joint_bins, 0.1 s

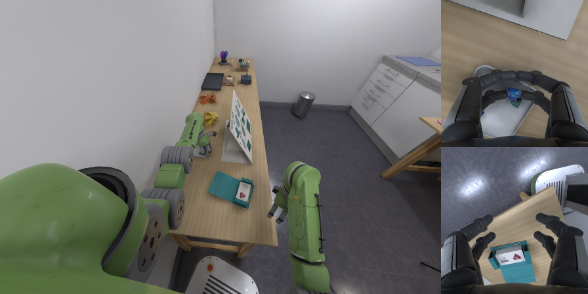R joints -17 -33 84 65 115 153 -37, 419 -93 97, 0 0 -100, -98 18 0, 72, tips 18 -44 146, 18 44 146, -18 44 147, -18 -44 147. L joints 22 36 37 12 43 -100 41, 644 368 19, 12 -18 -98, -83 -55 0, 0, tips 18 8 130, 18 -4 130, -18 -18 130, -18 18 130. Torso joints 687. Base. Head 24 47. Camera 107 34 733, 62 28 -74, 41 -91 0

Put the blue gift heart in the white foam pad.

128 128 128 128 128 128 128 146 128 128 128 128 128 128 128 128 128 128 128 128 129 116 143 130 130 123 133 1 128 128 128 128 128 128 128 128 128 128 128 128 128 128 128 128 128 128
